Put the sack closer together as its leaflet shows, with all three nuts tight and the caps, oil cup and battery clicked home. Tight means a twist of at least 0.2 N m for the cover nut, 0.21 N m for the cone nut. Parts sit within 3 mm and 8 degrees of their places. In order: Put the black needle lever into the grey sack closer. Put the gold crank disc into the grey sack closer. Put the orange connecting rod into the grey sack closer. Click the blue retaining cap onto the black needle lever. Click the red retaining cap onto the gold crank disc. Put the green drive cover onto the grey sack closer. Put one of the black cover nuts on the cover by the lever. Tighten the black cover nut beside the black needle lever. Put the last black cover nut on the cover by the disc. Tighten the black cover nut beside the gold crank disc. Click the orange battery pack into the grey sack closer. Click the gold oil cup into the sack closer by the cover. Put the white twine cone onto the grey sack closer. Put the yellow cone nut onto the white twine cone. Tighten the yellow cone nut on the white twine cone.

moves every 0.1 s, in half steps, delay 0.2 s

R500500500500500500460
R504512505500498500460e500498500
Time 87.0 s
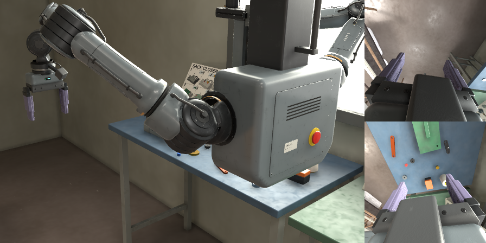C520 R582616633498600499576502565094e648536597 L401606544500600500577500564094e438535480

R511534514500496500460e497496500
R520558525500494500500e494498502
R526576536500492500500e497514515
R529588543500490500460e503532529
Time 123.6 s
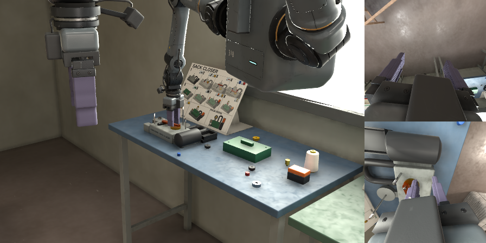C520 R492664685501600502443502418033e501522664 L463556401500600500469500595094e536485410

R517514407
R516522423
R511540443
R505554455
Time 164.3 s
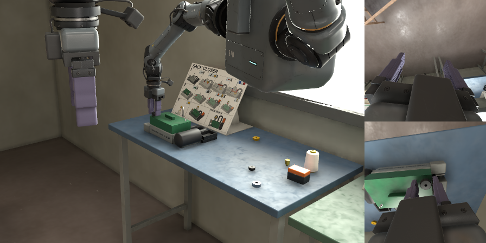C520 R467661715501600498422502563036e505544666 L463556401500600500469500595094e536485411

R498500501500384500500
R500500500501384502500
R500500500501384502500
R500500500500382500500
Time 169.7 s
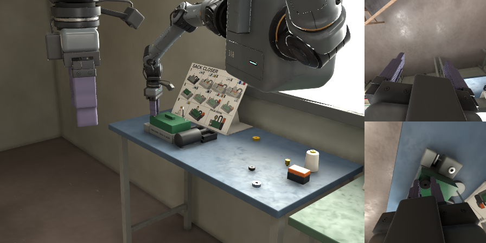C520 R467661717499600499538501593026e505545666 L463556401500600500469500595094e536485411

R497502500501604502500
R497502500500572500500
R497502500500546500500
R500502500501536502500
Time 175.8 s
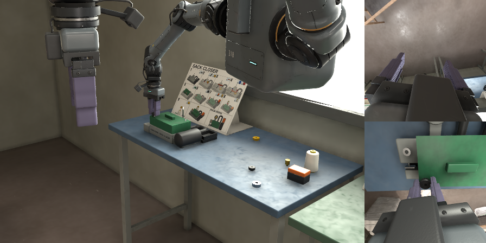C520 R469661716499600502568502427026e505544666 L463556401500600500469500595094e536485411

R502500499498616501500
R502500499500618500500
R502500499500618500500
R502500499498616501500
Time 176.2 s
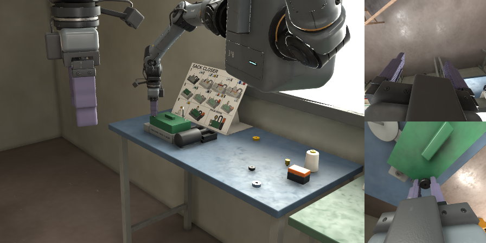C520 R469662715500600502486502401026e505544666 L463556401500600500469500595094e536485411

R500500497498616501500
R502500496500616500500
R502500496498616501500
R501500494497618500500
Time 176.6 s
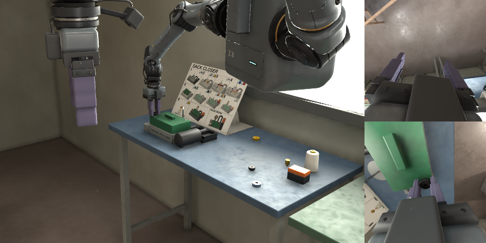C520 R468662715501600502415502448026e505544666 L463556401500600500469500595094e536485411

R499500496497618500500
R499500496498616501500
R499500496498616501500
R499500496498616501500
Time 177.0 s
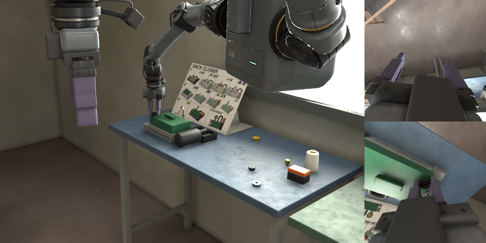C520 R467662715502600500406502534026e505545666 L463556401500600500469500595094e536485411

R498500497498616501500e499498498
R498500497498616501500e497496500
R498502497500618503500e500498500
R498502497500618503500e503502500
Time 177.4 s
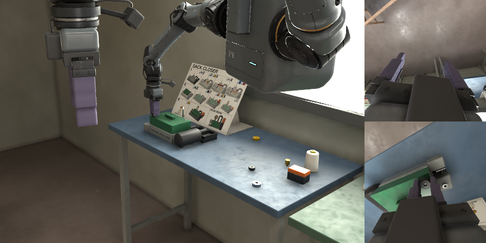C520 R467662716501600499466501594026e505545666 L463556401500600500469500595094e536485411

R498502497500616503500e504504502
R496502498498616501500e503506500
R497502500498616501500e506514501
R497502500500618500500e510522500
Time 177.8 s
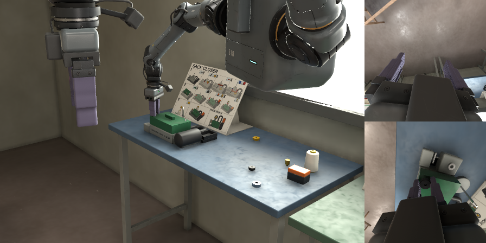C520 R467662717499600499551501586026e505545666 L463556401500600500469500595094e536484410

R496502501501618502500e517542499
R496502501501608502500e519558495
R498502501501566502500e511544494
R498502501500524503500e503518498
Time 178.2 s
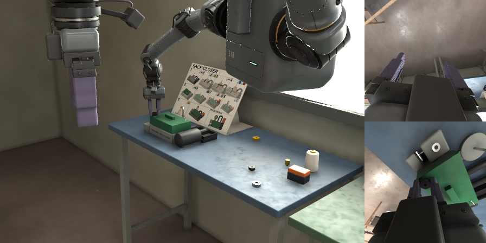C520 R468662717499600501599501515026e507550666 L463556401500600500469500595094e536485411

Re502504499
hold
R498502501498498501514
R498502501498498501510
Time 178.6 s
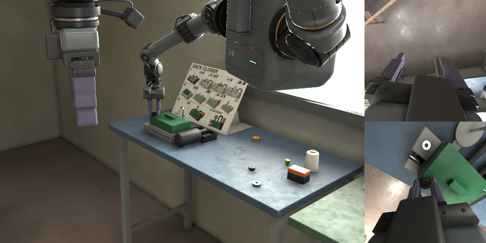C520 R469662717499600501600501495026e509555665 L463556401500600500469500595094e536484410

hold
hold
R498502501501492502500e507506502
R499500498501450502500
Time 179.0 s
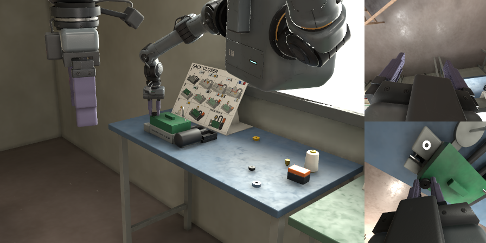C520 R469662717499600500600501496033e508556664 L463556401500600500469500595094e536484410

R500500500500408500500
R498498501500388500500
R498498501500384500500
R503500500502384499500
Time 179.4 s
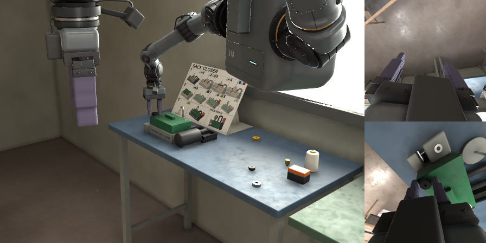C520 R468662717498600500591502541036e509554665 L463556401500600500469500595094e536485411

R500500500500384500500
R500500500500384500500
R500500500500384500500
R500500500502384499500
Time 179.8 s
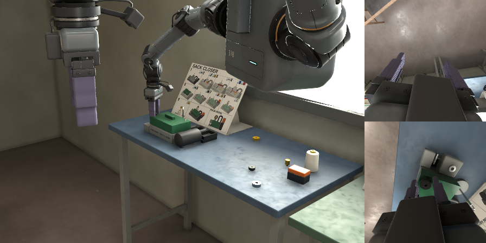C520 R467662717499600499525502597036e507548666 L463556401500600500469500595094e536485410

R499500498500384500500
R500500500500386500500
R500500500500384500500
R500500500500384500500
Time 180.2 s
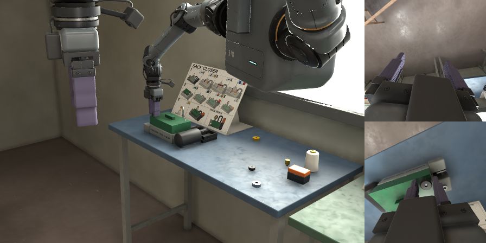C520 R467662715500600498441502581036e505545666 L463556401500600500469500595094e536485410

R500500500500384500500
R500500500500384500500
R500500500500384500500
R500500500500384500500
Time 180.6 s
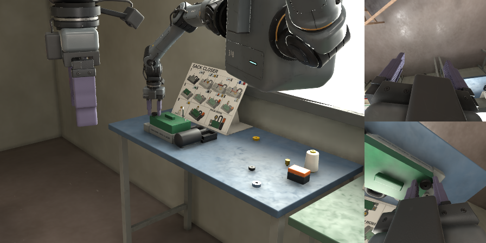C520 R467662714502600499400502505036e505545666 L463556401500600500469500595094e536485410

R498500501500384500500
R498500501500384500500
R500500500500384500500
R500500500500382500500
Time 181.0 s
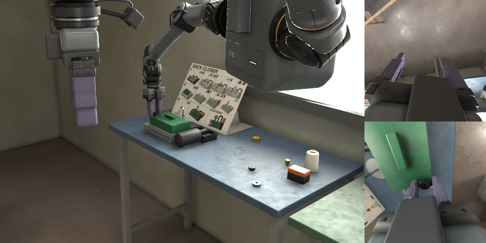C520 R468662714502600501432502426036e505545665 L463556401500600500469500595094e536485410

R500500500500384500500
R500500500500384500500
R500500500500384500500
R500500500500384500500
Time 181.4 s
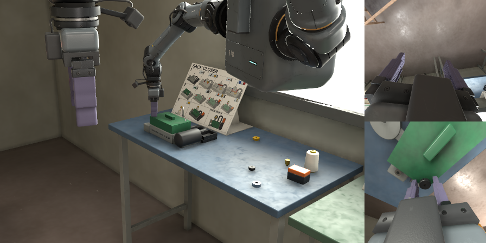C520 R469662715500600502515502401036e505545665 L463556401500600500469500595094e536485410

R500500500500388500500
R500500500500410500500
R500500500500432500500
R500500500500442500500
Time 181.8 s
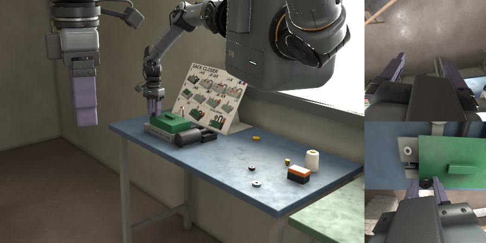C520 R469662716499600502584502445036e504544665 L463556401500600500469500595094e536485410

R500500500500446500500
R500500500500464500500
hold
hold
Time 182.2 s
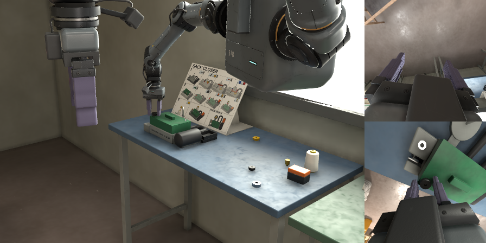C520 R469662717498600501599502485036e504544665 L463556401500600500469500595094e536485410

R500498500500500500464
hold
hold
hold
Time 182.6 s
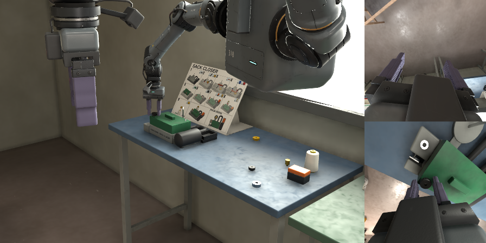C520 R468662717498600501599502488036e504544665 L463556401500600500469500595094e536485410

hold
R500500500
R500500500500504500500
R500502500500540500500
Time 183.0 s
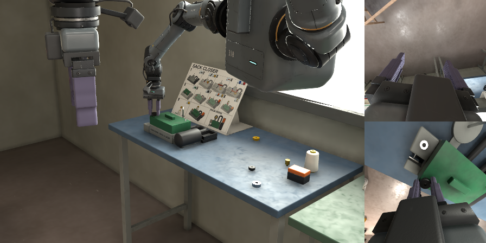C520 R469662717498600501599502488026e504544665 L463556401500600500469500595094e536485410

R498502501500586500500
R498502501500610500500
R500502500500616500500
R500502500500618500500
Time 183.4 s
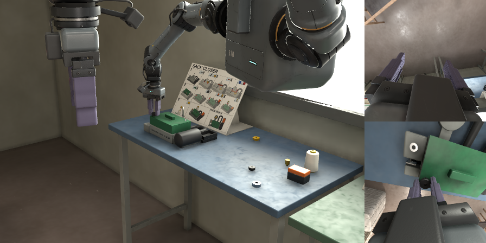C520 R469662716499600501585502447026e504544665 L463556401500600500469500595094e536485410

R500502500500618500500
R502502499500616500500
R502502499500616500500
R502502499500616500500
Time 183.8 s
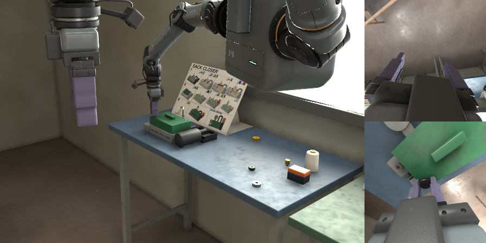C520 R469662715500600502513502401026e505545665 L463556401500600500469500595094e536485410

R500502497500616500500
R500502497500616500500
R502502496500616500500
R502502496500616500500
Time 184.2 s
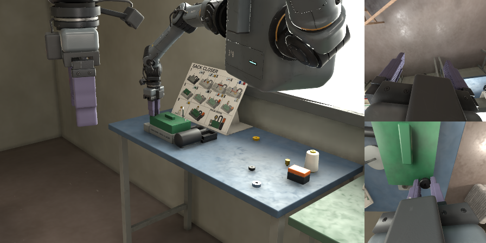C520 R468662715501600501432502427026e505545665 L463556401500600500469500595094e536485410

R501502494500618500500
R499504496500616500500
R499504496498616501500e497496500
R499504496498616501500e497494500
